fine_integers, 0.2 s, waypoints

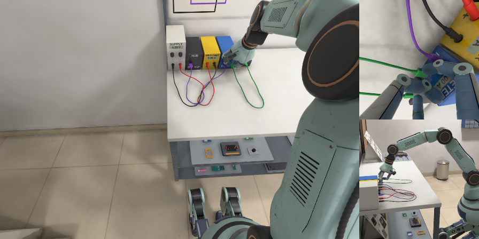R 626 -77 32, 36 3 -93, 93 -2 36, 24, tips 0 28 101, 15 6 131, -15 6 132. Base. Camera 74 205 451, 55 -4 -84, -7 -100 0
62609,-7682,3188,20517,20137,4147,2411,0,2834,10062,1477,610,13140,-1486,550,13153,0,0,0

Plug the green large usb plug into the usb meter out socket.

62666,-7651,3199,20388,20099,4032,1002,0,2825,10069,1021,634,12938,-1116,633,12906,-54,5,-2
